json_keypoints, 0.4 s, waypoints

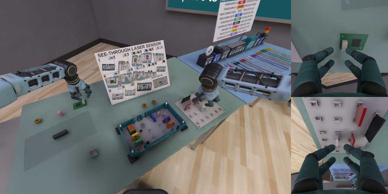R 539 -325 88, 23 -35 -91, 85 53 0, 19, tips 18 -18 131, 19 18 131, -19 18 131, -19 -18 131. L 614 379 45, 18 10 -98, -49 87 0, 28, tips 18 22 131, 19 -22 131, -19 -21 131, -19 22 131. Base. Head 0 47. Camera 134 0 548, 68 0 -73, 0 -100 0
{"right": {"points": [512.0, -282.0, 197.4, 522.5, -334.9, 88.4, 555.5, -314.1, 88.5], "thumb": [18.5, -17.5, 130.8], "index": [18.6, 17.7, 131.3], "middle": [-18.6, 18.0, 131.1], "ring": [-18.6, -17.9, 131.0]}, "left": {"points": [592.3, 367.1, 162.8, 602.3, 399.8, 45.4, 625.6, 358.2, 45.4], "thumb": [18.4, 22.1, 130.9], "index": [18.6, -21.8, 131.1], "middle": [-18.6, -21.4, 131.1], "ring": [-18.6, 21.9, 130.9]}, "base": [0.0, 0.0, 0.000], "head": [0.001, 0.820]}

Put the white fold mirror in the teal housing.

{"right": {"points": [517.7, -301.5, 182.0, 526.3, -354.9, 73.2, 559.8, -335.7, 73.3], "thumb": [18.5, -17.7, 130.7], "index": [18.6, 17.5, 131.2], "middle": [-18.6, 17.2, 131.0], "ring": [-18.6, -17.3, 130.9]}, "left": {"points": [592.5, 367.3, 163.1, 602.4, 399.8, 45.6, 625.7, 358.4, 45.7], "thumb": [18.4, 21.6, 131.6], "index": [18.6, -22.1, 131.1], "middle": [-18.6, -21.6, 131.3], "ring": [-18.6, 22.3, 131.2]}, "base": [-0.1, 0.0, 0.000], "head": [0.002, 0.820]}
